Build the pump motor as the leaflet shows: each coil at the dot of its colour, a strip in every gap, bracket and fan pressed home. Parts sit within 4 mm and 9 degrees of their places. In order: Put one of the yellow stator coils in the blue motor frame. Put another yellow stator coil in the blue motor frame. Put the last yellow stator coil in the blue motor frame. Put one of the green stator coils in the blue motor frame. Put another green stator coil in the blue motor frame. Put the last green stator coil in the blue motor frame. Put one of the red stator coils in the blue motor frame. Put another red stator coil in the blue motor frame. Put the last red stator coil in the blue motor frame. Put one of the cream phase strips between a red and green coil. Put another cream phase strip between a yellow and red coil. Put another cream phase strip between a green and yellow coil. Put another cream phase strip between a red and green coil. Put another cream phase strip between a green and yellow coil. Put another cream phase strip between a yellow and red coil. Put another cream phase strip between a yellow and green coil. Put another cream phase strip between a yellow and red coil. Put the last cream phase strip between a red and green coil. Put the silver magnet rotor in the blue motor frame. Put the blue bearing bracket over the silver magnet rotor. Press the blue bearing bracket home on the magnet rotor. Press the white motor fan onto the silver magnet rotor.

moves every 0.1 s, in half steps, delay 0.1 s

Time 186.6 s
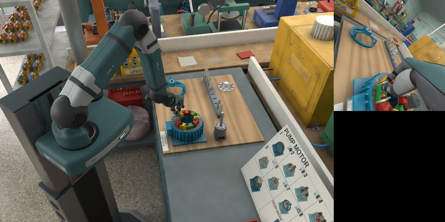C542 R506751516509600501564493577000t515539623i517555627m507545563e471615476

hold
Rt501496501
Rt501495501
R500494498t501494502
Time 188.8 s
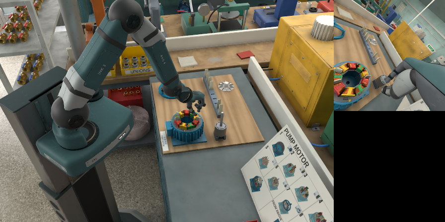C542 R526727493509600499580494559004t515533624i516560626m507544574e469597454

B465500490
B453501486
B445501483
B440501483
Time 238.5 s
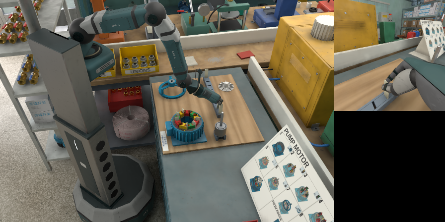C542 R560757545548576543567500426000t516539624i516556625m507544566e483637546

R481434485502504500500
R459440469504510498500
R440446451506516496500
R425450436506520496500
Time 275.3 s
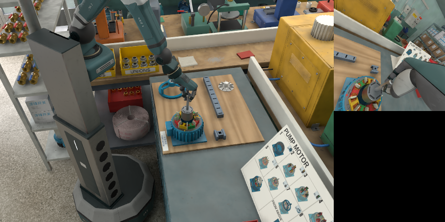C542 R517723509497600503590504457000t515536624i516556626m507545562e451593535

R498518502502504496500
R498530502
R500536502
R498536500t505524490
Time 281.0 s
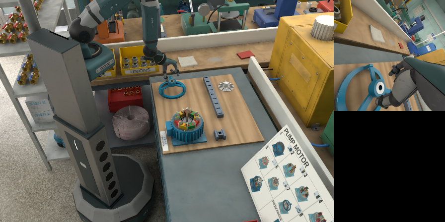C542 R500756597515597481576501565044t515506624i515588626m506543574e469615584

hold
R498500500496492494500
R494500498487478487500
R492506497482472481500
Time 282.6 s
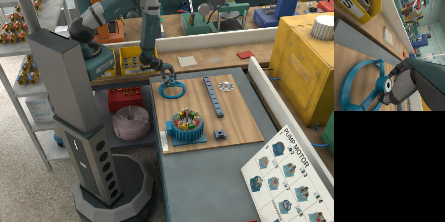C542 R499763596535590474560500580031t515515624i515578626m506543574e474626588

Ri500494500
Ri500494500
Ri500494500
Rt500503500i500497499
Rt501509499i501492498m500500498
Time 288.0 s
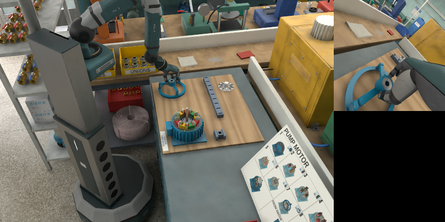C542 R500762595500600500594500533024t516518624i516571625m506543566e474622582

R500412500m500501498
R498388500
R500382500
R502390494500502502500
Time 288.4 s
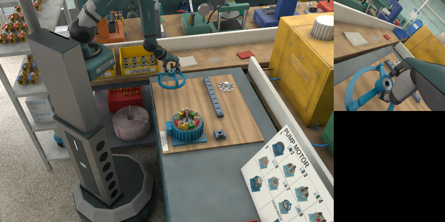C542 R500742595501600500594499533024t516518624i516571625m506544563e464606579

R507408467500510502500
R513424437500518500500
R519444406500526500500
R525458384500532500500
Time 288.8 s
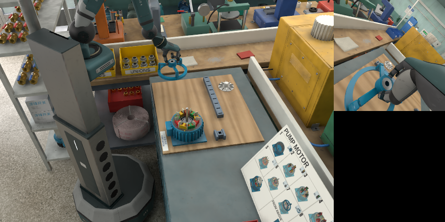C542 R501724586500600501597499524024t516518624i516571625m506544563e448589570

R528470373498534500500
R528478367498534500500
R527484365498534500500
R525484364498534500500
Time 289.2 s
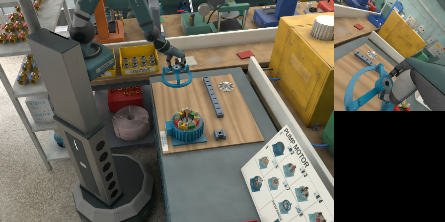C542 R506718564500600501600500503024t516518624i516571625m506544563e443585558

R525484362498534500500
R525486362498532500500
R525490364498530500500
R524492368498528500500
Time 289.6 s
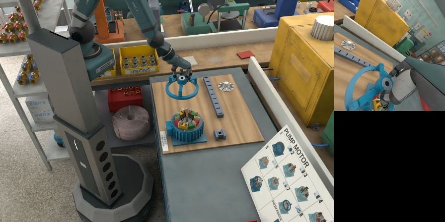C542 R513715533500600501597500476024t516518624i516571625m506544563e442585548

R521504382498524498500
R514520401498520498500
R509542435
R503560468498506500500
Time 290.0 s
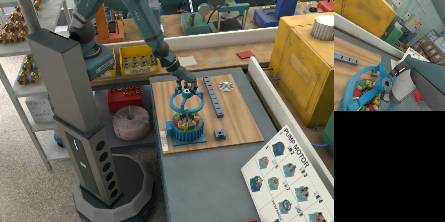C542 R517717512500600500592500460024t516518624i516571625m506544563e446589539

R501562488
R500552496
R498528498
R498508498
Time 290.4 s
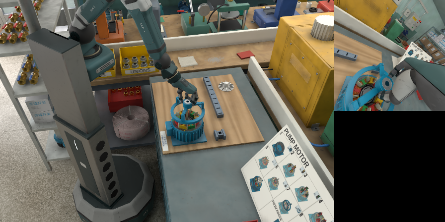C542 R517730509500600500591500459024t516518624i516571625m506544563e455597533

hold
R500498502500500500500
R500498502
hold
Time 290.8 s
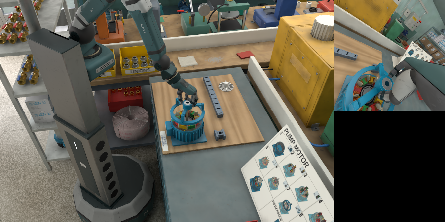C542 R517730509500600500591500459024t516518624i516571625m506544563e455598533

R498500500
R498506498502504498500
R498512498
R498512500
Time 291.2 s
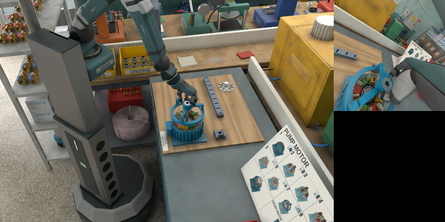C542 R517731509501600501591500458024t516518624i516571625m506544563e456598533

R498512500
R498516500
R500514500
hold
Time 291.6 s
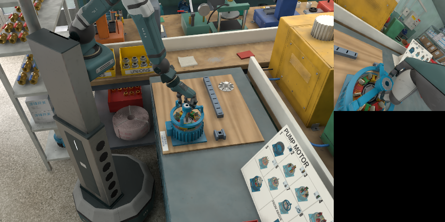C542 R516735509501600501591500458024t516518624i516571625m506544563e458600531

hold
hold
R500514500
R500530500
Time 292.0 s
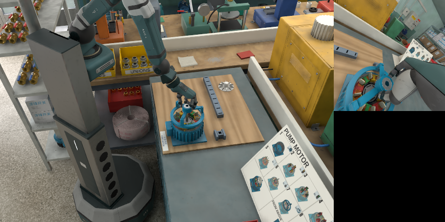C542 R517735509501600501591499458024t516518624i516571625m506544563e458601531

R500536500
R500534500
R498528500
R500522500
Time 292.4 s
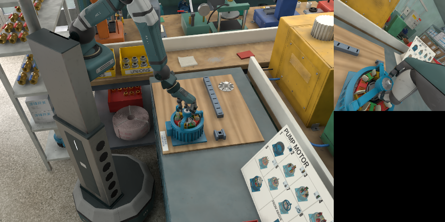C542 R517743509501600501591500458024t516518624i516571625m506544563e463607529

R500522500
R500528500
R500530500
R500532500
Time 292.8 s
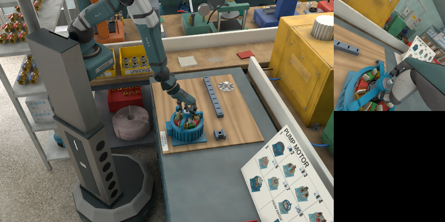C542 R517744509502600501591499458025t515517624i516570624m506544563e464608529

hold
R500524500
R498508500i506459480m500501499
R498494500
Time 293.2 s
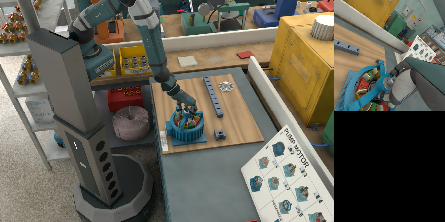C542 R517745509502600501591499458025t515517624i516570624m506544563e465609528

R500486500
R498478500
R498478500
hold
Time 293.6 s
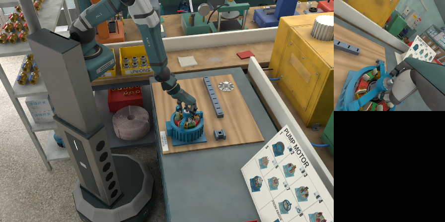C542 R517743509501600501591499458025t516517624i516570625m506545562e464608529

hold
hold
hold
hold
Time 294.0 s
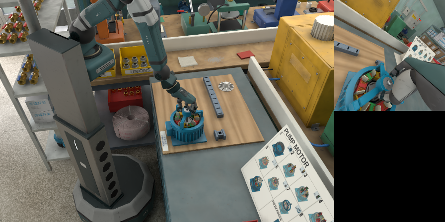C542 R517742509501600501591499458025t516518624i516570625m506545562e463606529

hold
R498498500
hold
hold
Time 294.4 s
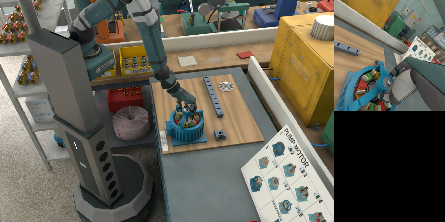C542 R517742509501600501591499458025t516518624i516570625m506545562e463606529

R498504502
R498512502t503536489i505467487
Rt500513498i501488497
R498504500t500499500i501501500
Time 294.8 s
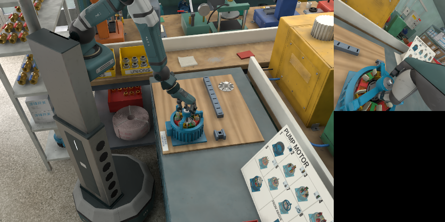C542 R517744509501600501591499458026t516517624i514570625m506545562e463607529

Rt500497499i501503500
Rt500495499i501504500
Rt500489499i501512500m500499505
Rt499493500i500513500m500498507
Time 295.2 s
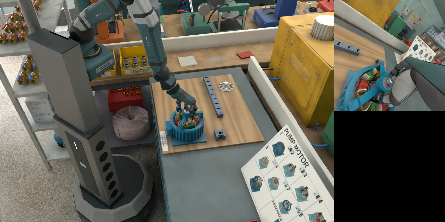C542 R516744509501600501591499458032t516513624i515575625m506545562e464608529

Rt500498501i500506501m500499508
R500498500m500500506
R500488500t500503500m500500505
R500478500
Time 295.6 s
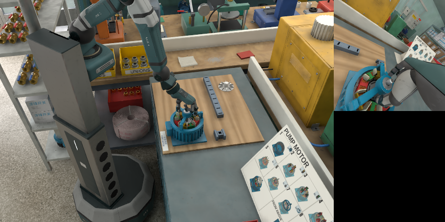C542 R516743509501600501591499458040t516509624i516584626m506544572e464608529

R500474500
R500476500
R500486500
hold
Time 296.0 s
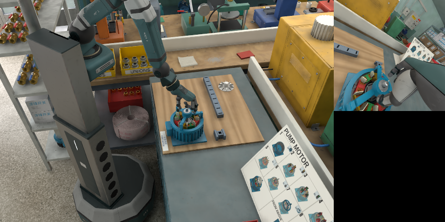C542 R516738509501600501591499458038t515510624i516583626m506543574e461604530

hold
Rt500505500i500496499
Rt500511500i500490499
Rt500511501i500489500
Rt500510500i500488500
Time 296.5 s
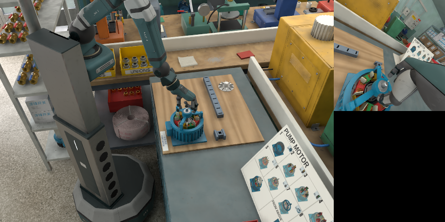C542 R516738509501600501591499458031t515515624i516579625m506543574e460603530

Rt500509500i500489500
Rt500508500i500495500
Rt500502500i500496500
Rt500503500
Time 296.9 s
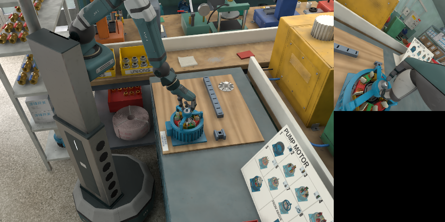C542 R516738509501600501591499458013t515526624i516566625m506543574e460603530

Rt500503499i500495499
Rt501514496i502486496m500500498
Rt500504499i500496499m500501500
R500508500t501510497i501491497m500500498
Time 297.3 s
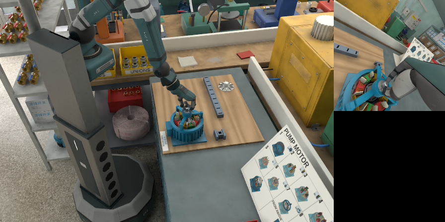C542 R516738509501600501591499458002t516534623i517557623m506543573e460603530

R500514500t499496502i498507502m500500501
R500518500t499495502i498508502
R500524500t499494502i498510502m500500502
R500532500t500493502i499509502
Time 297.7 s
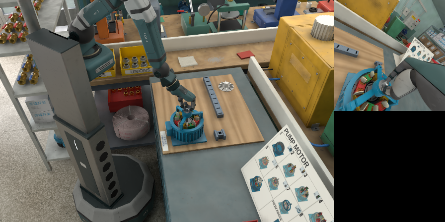C542 R516739509502600501591499458003t515534623i516560624m506543574e461604530

R500538500t500492502
R500542500t500491503i499509502
R500546500t499490503i498510502
R508504497500500502500t499489503i498511502
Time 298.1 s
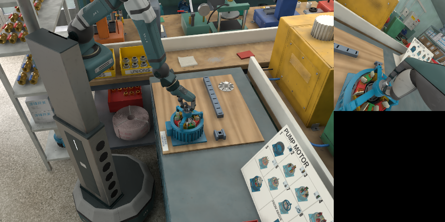C542 R516739509502600501590498457003t515534623i516560624m506544574e462605530

Rt500488503i498512502
R506508498t500490502
Rt501498501i501497500
Rt501499500i501494499
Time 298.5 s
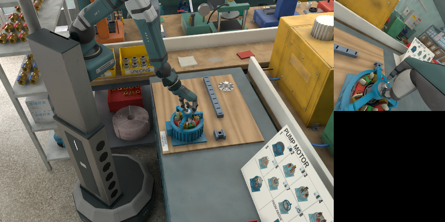C542 R518739509501600501591500457016t514527625i514572626m506544575e461604530

R500508500i501494499
R500506500t501498500i500496499
R500504500t501499500
R500502500
R498504500t501502500i500499500
R494508498t501508498i501494498m500500498
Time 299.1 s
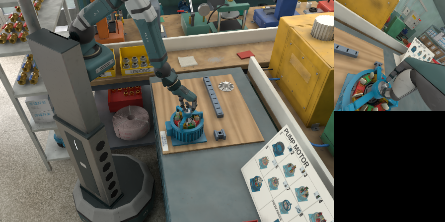C542 R518739509501600501591500458012t514527625i515565625m506544574e461604530

R490510499500502498500t502515496i502487496m500500497
R494502500t502519494i503483494m500500497
R500496498t501515495i502489496m500500498
Rt500501499i500501500m500499500
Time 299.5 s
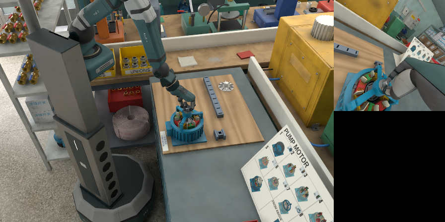C542 R516739509502600501590499457000t516535623i516557623m506544572e461604530

R500494500t499485502i498517503m500500502
Rt499476502i498526503
Rt500477501i499523501m500500502
Rt500487500
